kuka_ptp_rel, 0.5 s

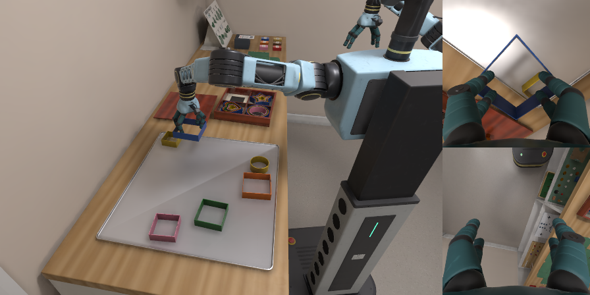R joints 96 30 -68 73 -92 115 133, 540 -179 1161, 0 0 -100, 0 100 0, 112, tips 19 -66 131, 19 66 131, -19 66 131, -19 -66 131. L joints 44 116 -72 97 -73 64 95, 263 618 945, 0 0 -100, -42 91 1, 69, tips 19 43 131, 19 -42 131, -19 -42 131, -19 42 131. Torso joints 729. Base. Camera -682 568 1589, 78 -6 -63, -9 -100 0

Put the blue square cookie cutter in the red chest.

R: PTP_REL {A1 0.00, A2 0.03, A3 0.02, A4 0.09, A5 0.02, A6 0.02, A7 0.06}
L: PTP_REL {A1 -2.45, A2 -10.53, A3 11.10, A4 0.44, A5 -7.42, A6 6.65, A7 12.51}
L: GRIP(111.7)
L: SET_thumb({thumb_x 0.0, thumb_y 1.0, thumb_z -0.2})
L: SET_index({index_x 0.0, index_y -2.0, index_z -0.1})
L: SET_middle({middle_x 0.0, middle_y -2.1, middle_z 0.0})
L: SET_ring({ring_x 0.0, ring_y 2.0, ring_z 0.0})
